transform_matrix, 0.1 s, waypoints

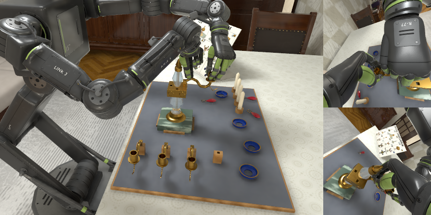R 533 -35 223, 17 7 -98, -5 100 6, 0, tips 15 43 123, 23 53 125, 6 54 126, -10 41 63, -21 40 57. L 611 -33 231, -20 -11 -97, -44 90 -1, 15, tips 15 -30 124, 23 -59 126, 6 -60 126, -10 -43 56, -22 -42 51. Base. Camera 549 -860 616, -11 83 -54, 99 14 1
right matrix: -0.984 -0.048 0.171 0.533 -0.037 0.997 0.065 -0.035 -0.174 0.058 -0.983 0.223; gripper: 0.000; thumb: 0.015 0.043 0.123; index: 0.023 0.053 0.125; middle: 0.006 0.054 0.126; ring: -0.010 0.041 0.063; little: -0.021 0.040 0.057
left matrix: -0.874 -0.443 -0.201 0.611 -0.429 0.897 -0.110 -0.033 0.229 -0.010 -0.973 0.231; gripper: 0.015; thumb: 0.015 -0.030 0.124; index: 0.023 -0.059 0.126; middle: 0.006 -0.060 0.126; ring: -0.010 -0.043 0.056; little: -0.022 -0.042 0.051
base: 0.000 0.000 0.000

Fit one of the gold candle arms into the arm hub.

right matrix: -0.986 -0.030 0.166 0.534 -0.020 0.998 0.058 -0.037 -0.168 0.054 -0.984 0.214; gripper: 0.001; thumb: 0.016 0.046 0.122; index: 0.023 0.052 0.124; middle: 0.006 0.048 0.123
left matrix: -0.873 -0.442 -0.205 0.613 -0.430 0.897 -0.104 -0.032 0.230 -0.003 -0.973 0.228; gripper: 0.001; thumb: 0.013 -0.059 0.112; index: 0.021 -0.042 0.119; middle: 0.005 -0.043 0.117; ring: -0.011 -0.044 0.055; little: -0.021 -0.041 0.051
